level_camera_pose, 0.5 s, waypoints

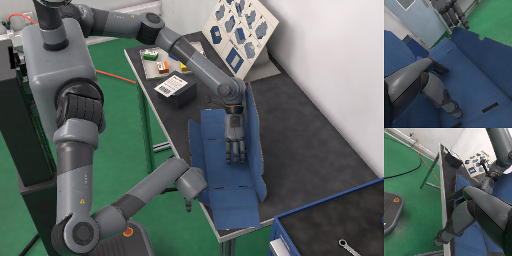R -30 1221 941, 1 100 7, 7 -7 99, 70, tips 16 -13 122, 29 104 124, 6 44 75, -13 40 67. L 110 1246 1149, 0 100 0, -7 0 100, 96, tips 17 13 122, 29 -102 125, 6 -107 124, -18 -107 121. Base. Camera 1271, -1 70 71, 100 2 0
R492805485501600507507493599070t500500500i500500500m500500500r500500500 L528811537500600500493500600096t500500500i500500500m500500500r500500500 B500500500

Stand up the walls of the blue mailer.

Ri500502500r500500501 L528814537t500499500i500496498m500501500r501501499
